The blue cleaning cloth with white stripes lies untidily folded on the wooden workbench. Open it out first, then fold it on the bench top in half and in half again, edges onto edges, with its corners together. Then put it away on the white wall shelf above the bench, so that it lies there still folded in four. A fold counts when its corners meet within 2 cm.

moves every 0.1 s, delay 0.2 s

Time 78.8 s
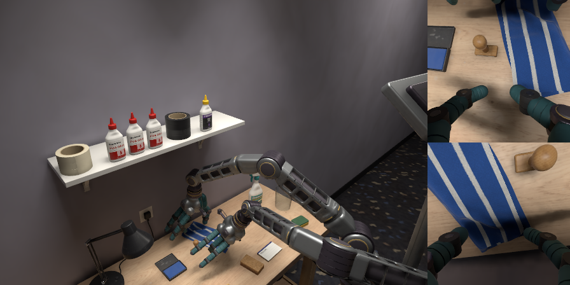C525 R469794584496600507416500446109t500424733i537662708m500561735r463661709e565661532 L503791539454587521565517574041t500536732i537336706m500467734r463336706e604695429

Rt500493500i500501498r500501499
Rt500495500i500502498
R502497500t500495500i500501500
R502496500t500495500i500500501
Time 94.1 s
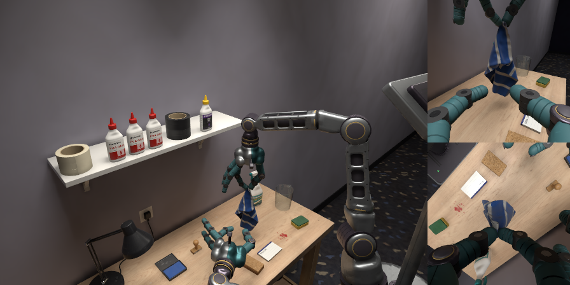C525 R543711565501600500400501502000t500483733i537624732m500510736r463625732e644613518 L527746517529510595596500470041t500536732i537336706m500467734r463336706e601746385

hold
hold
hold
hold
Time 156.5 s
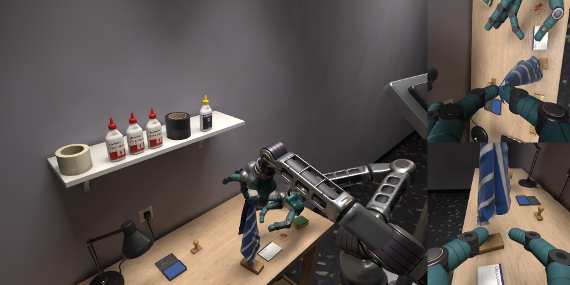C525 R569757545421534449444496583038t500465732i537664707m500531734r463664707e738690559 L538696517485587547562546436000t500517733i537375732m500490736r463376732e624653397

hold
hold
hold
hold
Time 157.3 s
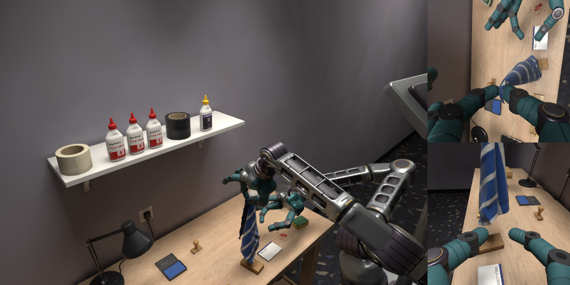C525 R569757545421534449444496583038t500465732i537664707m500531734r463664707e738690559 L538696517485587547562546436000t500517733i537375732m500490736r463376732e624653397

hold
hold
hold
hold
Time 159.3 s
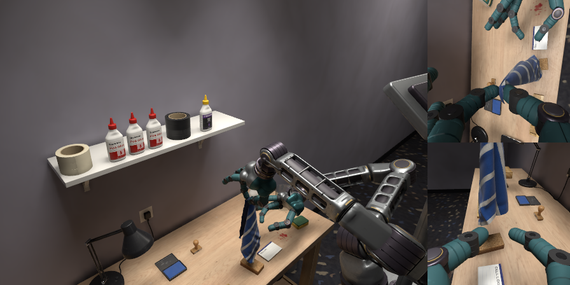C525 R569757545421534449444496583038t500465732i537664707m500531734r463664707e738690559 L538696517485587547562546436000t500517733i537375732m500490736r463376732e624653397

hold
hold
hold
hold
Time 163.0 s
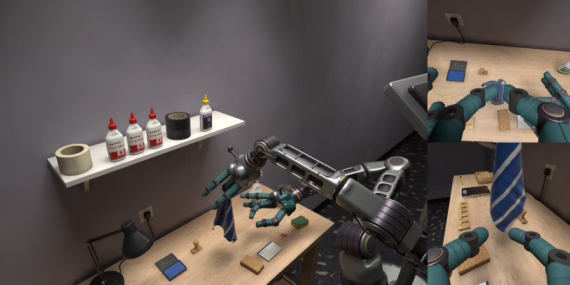C525 R554754550413531462460499592038t500465732i537664707m500531734r463664707e733688564 L516692533463582544569492572000t500516733i537375732m500490736r463376732e629647420

R495497501500503501500 L491497507507480495500e499504518
R498497501 L495497505505488497500e498504512
R500498500500501500500 Le499502505
R501498499
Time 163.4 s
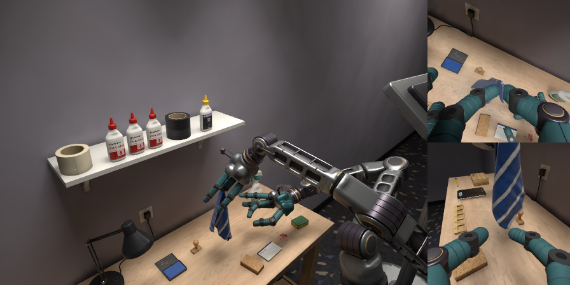C525 R552754551411531465463500593038t500465732i537664707m500531734r463664707e732689565 L512692536459581541542477588000t500516733i537375732m500490736r463376732e630648428

hold
R501498500 L501498500500500501500
hold
hold
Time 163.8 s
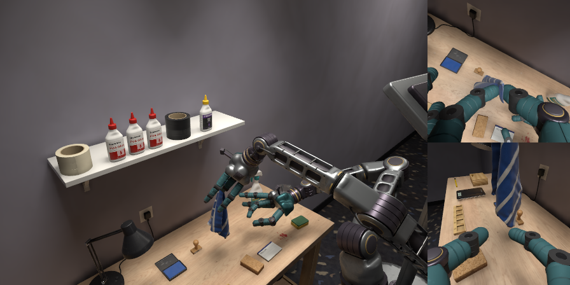C525 R552754551411531466464500593038t500465732i537664707m500531734r463664707e732688565 L512692536458581542541476588000t500516733i537375732m500490736r463376732e630648428

R500498500
hold
hold
hold
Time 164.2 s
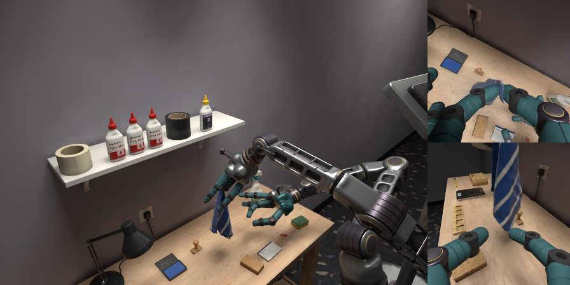C525 R551754551411531466464500593038t500465732i537664707m500531734r463664707e732689565 L512692537458581541541476588000t500516733i537375732m500490736r463376732e630648428

hold
hold
hold
hold
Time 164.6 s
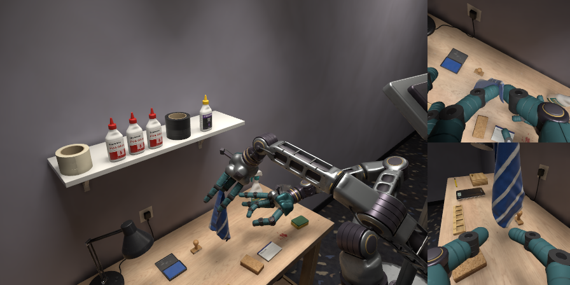C525 R551754551411531466464500593038t500465732i537664707m500531734r463664707e732689565 L512692537458581541541476588000t500516733i537375732m500490736r463376732e630648428

hold
hold
hold
hold
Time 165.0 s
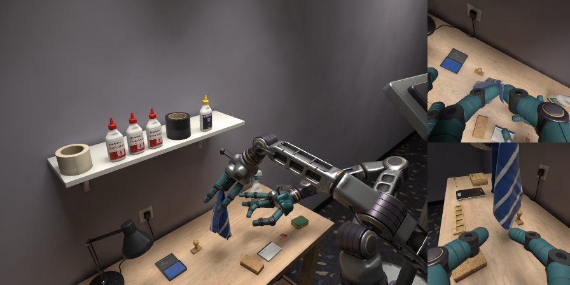C525 R551754551411531466464500593038t500465732i537664707m500531734r463664707e732689565 L512692537458581541541476588000t500516733i537375732m500490736r463376732e630648428

hold
hold
hold
hold
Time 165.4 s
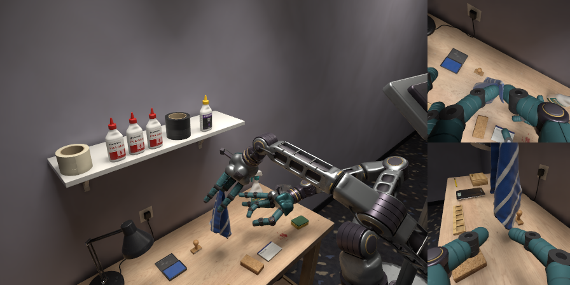C525 R551754551411531466464500593038t500465732i537664707m500531734r463664707e732689565 L512692537458581541541476588000t500516733i537375732m500490736r463376732e630648428

hold
hold
hold
hold
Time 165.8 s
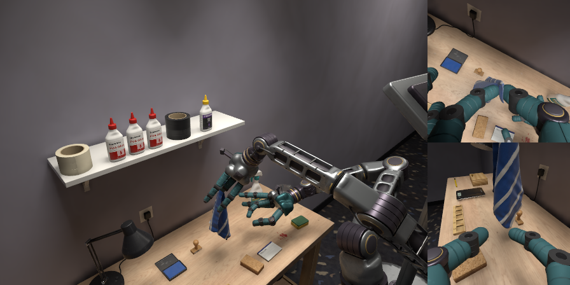C525 R551754551411531466464500593038t500465732i537664707m500531734r463664707e732689565 L512692537458581541541476588000t500516733i537375732m500490736r463376732e630648428

hold
hold
hold
hold
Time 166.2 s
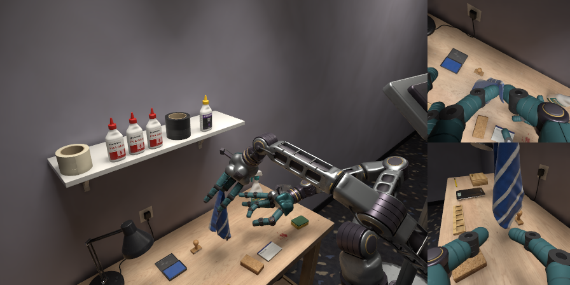C525 R551754551411531466464500593038t500465732i537664707m500531734r463664707e732689565 L512692537458581541541476588000t500516733i537375732m500490736r463376732e630648428

hold
hold
hold
hold
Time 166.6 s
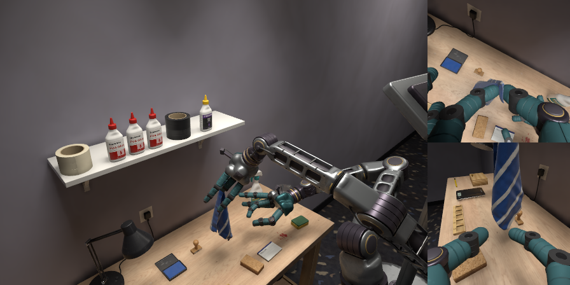C525 R551754551411531466464500593038t500465732i537664707m500531734r463664707e732689565 L512692537458581541541476588000t500516733i537375732m500490736r463376732e630648428

hold
hold
hold
hold
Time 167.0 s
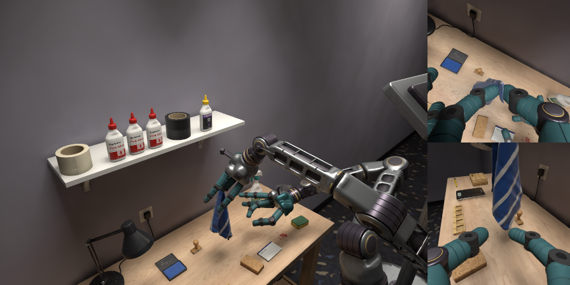C525 R551754551411531466464500593038t500465732i537664707m500531734r463664707e732689565 L512692537458581541541476588000t500516733i537375732m500490736r463376732e630648428

hold
hold
hold
hold
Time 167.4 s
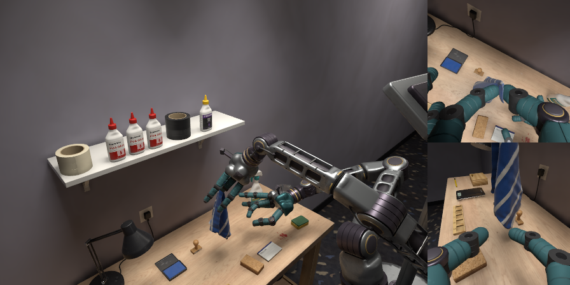C525 R551754551411531466464500593038t500465732i537664707m500531734r463664707e732689565 L512692537458581541541476588000t500516733i537375732m500490736r463376732e630648428

hold
L502498499494507504500
L502498498489514509500
L502498499486517511500
L502498499486516511500
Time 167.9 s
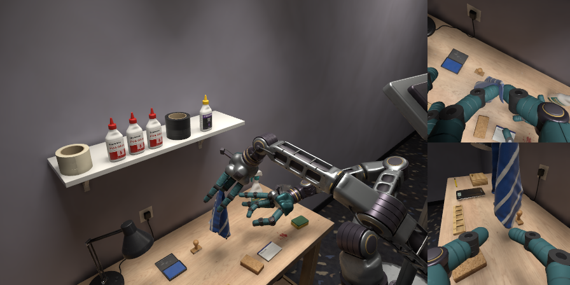C525 R551754551411531466464500593038t500465732i537664707m500531734r463664707e732689565 L512692536458581541545480587000t500516733i537375732m500490736r463376732e630648429

L502498500486516511500
L502498499486516511500
L502498498486516510500
L502499498486516510500
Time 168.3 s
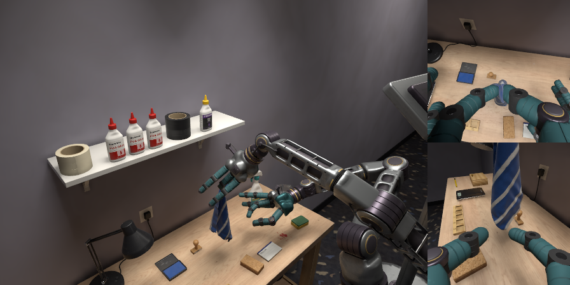C525 R551754551411531466464500593038t500465732i537664707m500531734r463664707e732689565 L512692536454581535567506574000t500516733i537375732m500490736r463376732e631647431

L502499498486516510500e499501502
L502499499486516511500
L502498498486516510500
R501499499 L502498498486516510500
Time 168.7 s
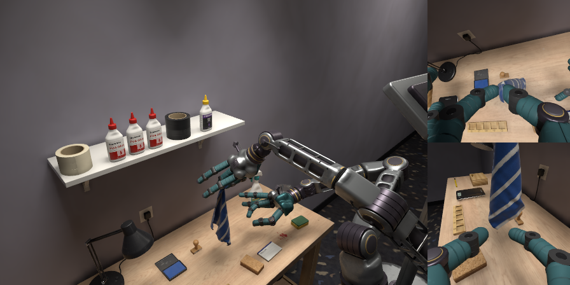C525 R551754551411531465464500593038t500465732i537664707m500531734r463664707e732689565 L512692536449581530580530552000t500516733i537375732m500490736r463376732e632646431

L502498498486516510500
L502498498486516510500
L502499498485515509500
L502499498484514507500
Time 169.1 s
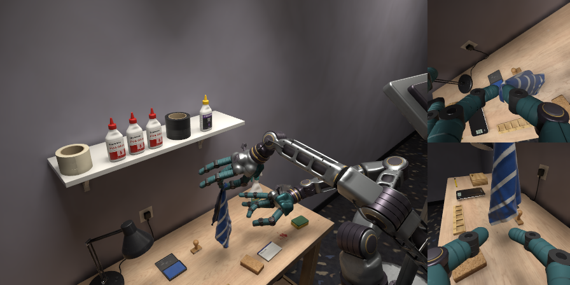C525 R551754551411531465464500593038t500465732i537664707m500531734r463664707e732689565 L512692535444578527583551523000t500516733i537375732m500490736r463376732e634644430

L502498499483514507500
L501498500482514507500
L502499500481514507500
L502499499481514507500
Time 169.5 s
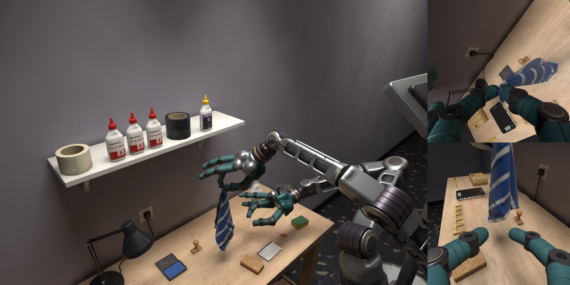C525 R551754551411531466464500593038t500465732i537664707m500531734r463664707e732689565 L512692535440577522577563490000t500516733i537375732m500490736r463376732e635643431

L502499499482514507500e499504511
L502498498482513507500
L501499498482513507500
L501498499482514507500
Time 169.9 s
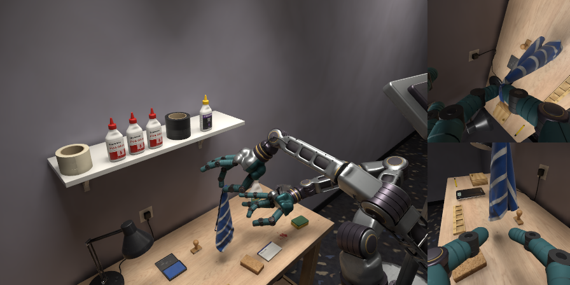C525 R551754551411531466464500593038t500465732i537664707m500531734r463664707e732689565 L512692535437576515565563457000t500516733i537375732m500490736r463376732e636643435

L502499499482514507500
L502499499482514507500
L502499499482514507500
L502499498482514507500
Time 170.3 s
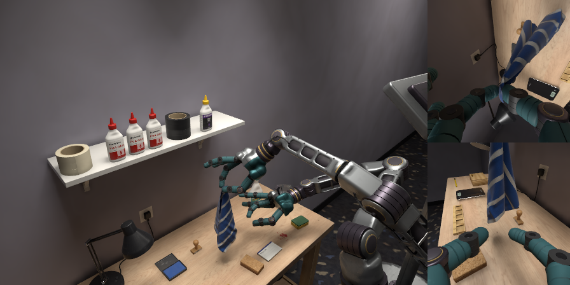C525 R551754551411531466464500593038t500465732i537664707m500531734r463664707e732689565 L512692534432573509547553429000t500516733i537375732m500490736r463376732e637642437

L502499497482513507500
L502498497483513507500
L502498499489508505500
hold
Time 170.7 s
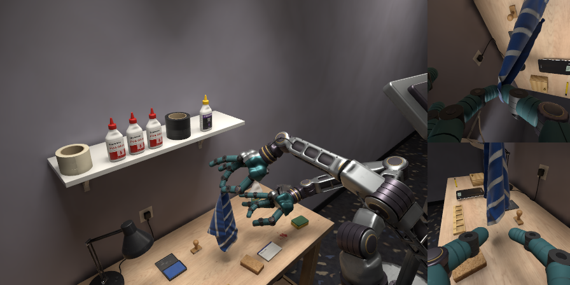C525 R551754551411531465464500593038t500465732i537664707m500531734r463664707e732689565 L512692533426567505525534409000t500516733i537375732m500490736r463376732e640640437

hold
hold
hold
hold
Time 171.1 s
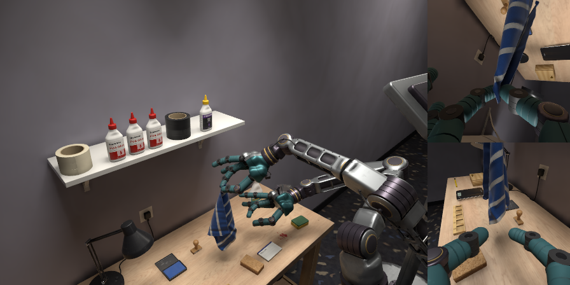C525 R551754551411531466464500593038t500465732i537664707m500531734r463664707e732689565 L512692534424564504517526405000t500516733i537375732m500490736r463376732e641639437

L501498498500501500500
L500498497e495504498
hold
hold
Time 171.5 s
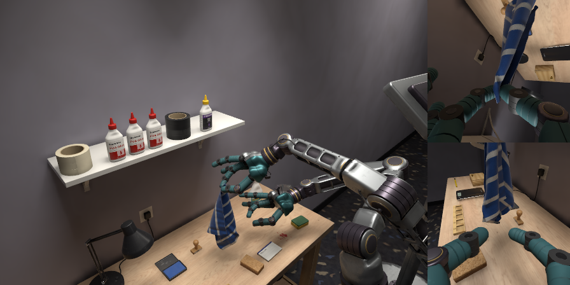C525 R551754551411531466464500593038t500465732i537664707m500531734r463664707e732689565 L512692533424565504517526405000t500516733i537375732m500490736r463376732e641639436

hold
hold
hold
hold
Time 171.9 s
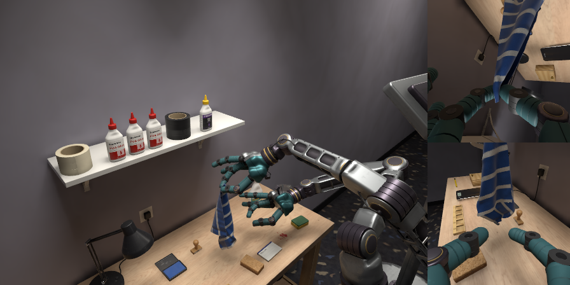C525 R551754551411531466464500593038t500465732i537664707m500531734r463664707e732689565 L512692533424565505516526405000t500516733i537375732m500490736r463376732e640640435

hold
hold
hold
hold
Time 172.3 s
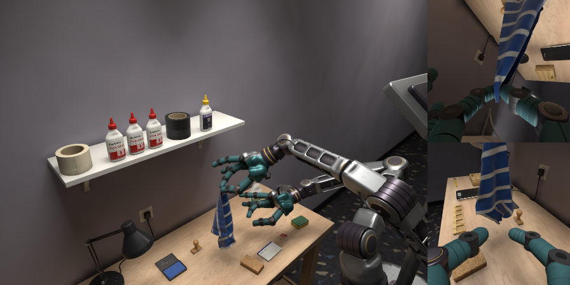C525 R551754551411531466464500593038t500465732i537664707m500531734r463664707e732689565 L512692533424565505516526405000t500516733i537375732m500490736r463376732e640640435

hold
hold
hold
hold
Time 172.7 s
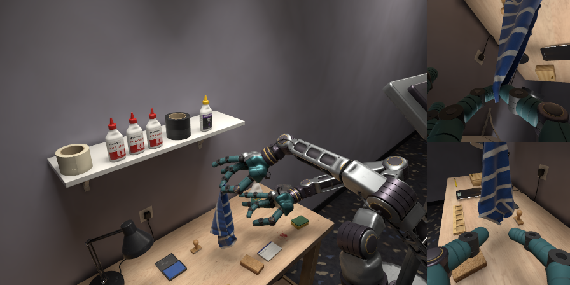C525 R551754551411531466464500593038t500465732i537664707m500531734r463664707e732689565 L512692533424565505516526405000t500516733i537375732m500490736r463376732e640640435

hold
hold
hold
hold
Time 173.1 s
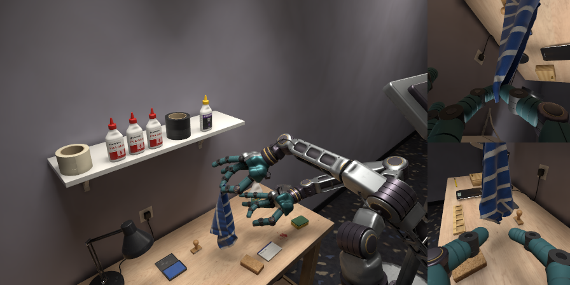C525 R551754551411531466464500593038t500465732i537664707m500531734r463664707e732689565 L512692533424565505516526405000t500516733i537375732m500490736r463376732e640640435

hold
hold
hold
hold
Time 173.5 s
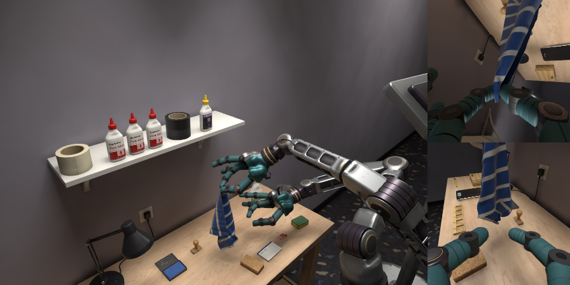C525 R551754551411531466464500593038t500465732i537664707m500531734r463664707e732689565 L512692533424565505516526405000t500516733i537375732m500490736r463376732e640640435

hold
hold
hold
hold
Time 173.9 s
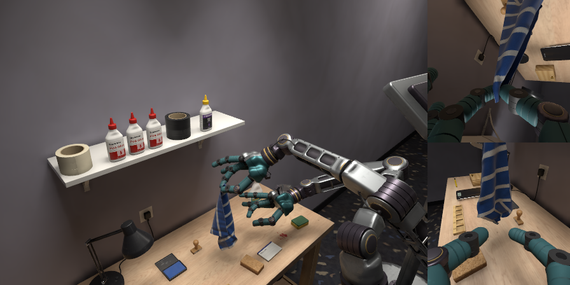C525 R551754551411531466464500593038t500465732i537664707m500531734r463664707e732689565 L512692533424565505516526405000t500516733i537375732m500490736r463376732e640640435

hold
hold
hold
hold
